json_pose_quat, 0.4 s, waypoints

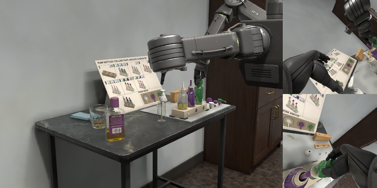R 443 -127 147, 0 -1 -100, 61 -79 1, 23, tips 15 20 105, 20 54 105, 5 57 105, -8 36 47, -19 36 43. L 476 137 220, 47 -43 -77, -57 51 -64, 80, tips 13 7 104, 18 -86 105, 3 -85 106, -11 -86 103, -24 -86 87. Base. Camera -310 1153 397, 65 -73 -20, -75 -66 -1
{"right": {"position": [0.443, -0.127, 0.147], "rotation": [0.004, 0.946, 0.324, 0.000], "gripper": 0.023, "thumb": [0.015, 0.020, 0.105], "index": [0.020, 0.054, 0.105], "middle": [0.005, 0.057, 0.105], "ring": [-0.008, 0.036, 0.047], "little": [-0.019, 0.036, 0.043]}, "left": {"position": [0.476, 0.137, 0.220], "rotation": [0.137, -0.383, 0.858, -0.312], "gripper": 0.080, "thumb": [0.013, 0.007, 0.104], "index": [0.018, -0.086, 0.105], "middle": [0.003, -0.085, 0.106], "ring": [-0.011, -0.086, 0.103], "little": [-0.024, -0.086, 0.087]}, "base": [0.000, 0.000, 0.000]}

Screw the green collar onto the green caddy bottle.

{"right": {"position": [0.442, -0.126, 0.147], "rotation": [-0.002, 0.688, 0.725, -0.005], "gripper": 0.044, "thumb": [0.013, 0.011, 0.105], "index": [0.020, 0.066, 0.105], "middle": [0.006, 0.068, 0.105], "ring": [-0.008, 0.034, 0.053], "little": [-0.018, 0.034, 0.047]}, "left": {"position": [0.476, 0.136, 0.220], "thumb": [0.013, 0.007, 0.105], "middle": [0.004, -0.086, 0.106], "ring": [-0.011, -0.086, 0.102], "little": [-0.023, -0.086, 0.087]}}
